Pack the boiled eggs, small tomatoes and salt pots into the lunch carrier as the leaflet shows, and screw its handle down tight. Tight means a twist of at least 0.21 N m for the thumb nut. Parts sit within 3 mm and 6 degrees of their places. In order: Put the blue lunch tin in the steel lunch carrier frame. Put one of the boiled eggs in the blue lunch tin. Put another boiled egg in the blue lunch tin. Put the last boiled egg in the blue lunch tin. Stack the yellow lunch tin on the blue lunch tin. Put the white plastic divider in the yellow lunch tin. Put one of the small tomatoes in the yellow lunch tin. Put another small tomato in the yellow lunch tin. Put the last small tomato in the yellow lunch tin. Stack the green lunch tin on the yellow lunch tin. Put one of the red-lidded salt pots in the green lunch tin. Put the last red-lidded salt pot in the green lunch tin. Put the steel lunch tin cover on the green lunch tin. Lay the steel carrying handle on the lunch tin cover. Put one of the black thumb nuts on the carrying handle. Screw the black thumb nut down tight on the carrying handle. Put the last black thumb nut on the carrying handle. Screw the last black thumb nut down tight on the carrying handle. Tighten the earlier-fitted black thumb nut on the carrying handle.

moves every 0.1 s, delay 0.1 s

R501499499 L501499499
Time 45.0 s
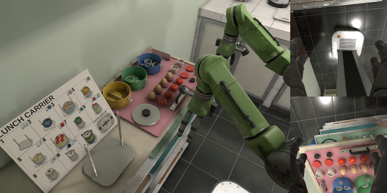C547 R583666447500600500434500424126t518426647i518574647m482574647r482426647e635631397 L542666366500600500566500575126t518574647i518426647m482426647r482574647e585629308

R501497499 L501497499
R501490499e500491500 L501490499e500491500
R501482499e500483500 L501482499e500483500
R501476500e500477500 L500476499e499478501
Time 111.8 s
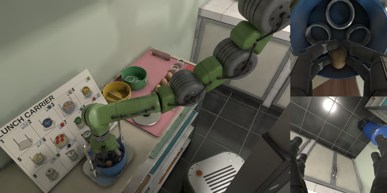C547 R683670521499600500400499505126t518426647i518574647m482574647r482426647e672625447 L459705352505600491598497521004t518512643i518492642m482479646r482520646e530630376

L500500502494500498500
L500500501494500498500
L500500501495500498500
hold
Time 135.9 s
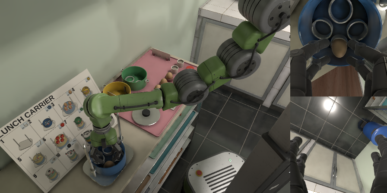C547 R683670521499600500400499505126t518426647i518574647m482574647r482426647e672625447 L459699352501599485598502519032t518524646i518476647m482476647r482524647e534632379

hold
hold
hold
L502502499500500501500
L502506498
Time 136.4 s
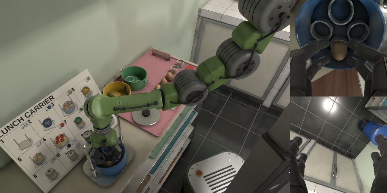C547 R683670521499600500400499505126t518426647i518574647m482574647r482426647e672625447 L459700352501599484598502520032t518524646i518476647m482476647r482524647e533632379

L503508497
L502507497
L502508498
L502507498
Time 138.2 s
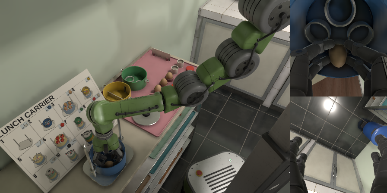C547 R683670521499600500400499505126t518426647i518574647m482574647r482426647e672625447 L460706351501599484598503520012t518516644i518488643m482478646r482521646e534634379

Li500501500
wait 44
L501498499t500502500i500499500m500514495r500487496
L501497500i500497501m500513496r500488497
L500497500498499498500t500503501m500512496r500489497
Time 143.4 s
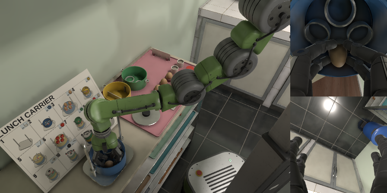C547 R683670521499600500400499505126t518426647i518574647m482574647r482426647e672625447 L460706351505598481598499521010t518515644i518489643m482478646r482521646e531632379

L500500501498500497500t500501500
L501499501499500499500
L501499501
Li500499500m500509497
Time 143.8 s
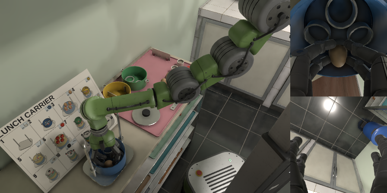C547 R683670521499600500400499505126t518426647i518574647m482574647r482426647e672625447 L459706352510597477598495521013t518516644i518488643m482478646r482521646e527630380

L501499500
hold
hold
hold
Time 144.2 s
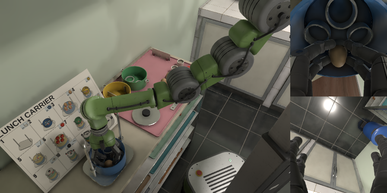C547 R683670521499600500400499505126t518426647i518574647m482574647r482426647e672625447 L459706352510597477598495522013t518516644i518487643m482478646r482521646e527630380

L501499500501500499500
L500499500502500498500
L500499500503499498500r500492497
L500499501
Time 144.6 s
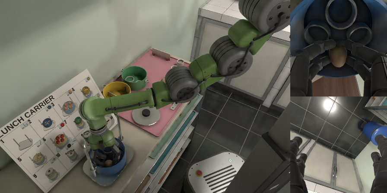C547 R683670521499600500400499505126t518426647i518574647m482574647r482426647e672625447 L459706352512597479597493522014t518516644i518487643m482478646r482521646e526630380

L501500501501500499500
hold
hold
L501500500
hold
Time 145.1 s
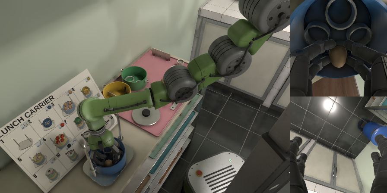C547 R683670521499600500400499505126t518426647i518574647m482574647r482426647e672625447 L458706352513597480597492522014t518516644i518487643m482478646r482521646e525628379

hold
L501501501
hold
hold
Lr500491498
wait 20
L502500500
L502499500499500500500
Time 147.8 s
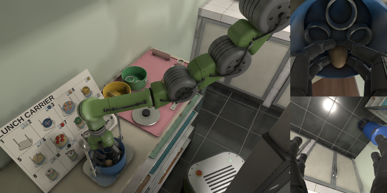C547 R683670521499600500400499505126t518426647i518574647m482574647r482426647e672625447 L458706352513597480597492522014t518516644i518487643m482478646r482522646e524628379

L502498500498500501500
L501498500498500501500
hold
hold
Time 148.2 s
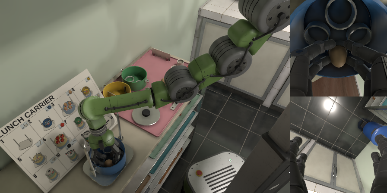C547 R683670521499600500400499505126t518426647i518574647m482574647r482426647e672625447 L459706353512597478597493522014t518516644i518487643m482478646r482521646e526629380

hold
L502499499499500500500
hold
hold
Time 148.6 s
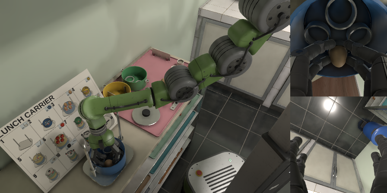C547 R683670521499600500400499505126t518426647i518574647m482574647r482426647e672625447 L459706352512597477597493522014t518516644i518487643m482478646r482521646e526629380

hold
hold
L501498499
L501498498
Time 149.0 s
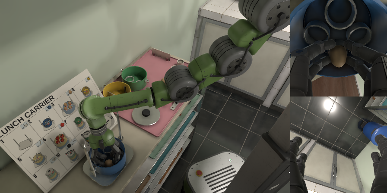C547 R683670521499600500400499505126t518426647i518574647m482574647r482426647e672625447 L459706352512597477597493522014t518516644i518487643m482478646r482521646e526629380

L501499498
L501500499
hold
L501500500
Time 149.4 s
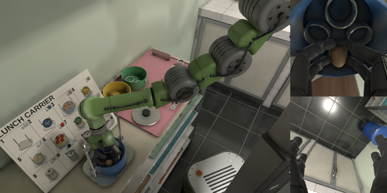C547 R683670521499600500400499505126t518426647i518574647m482574647r482426647e672625447 L459706352512597477597493522014t518516644i518487643m482478646r482521646e525629380

hold
hold
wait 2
L502500499
hold
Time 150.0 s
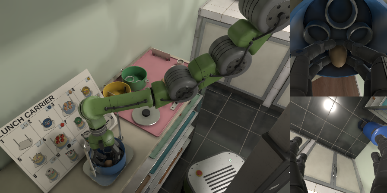C547 R683670521499600500400499505126t518426647i518574647m482574647r482426647e672625447 L459706352512597477597493522014t518516644i518487643m482478646r482521646e525629380

hold
L502499500
hold
L502500499
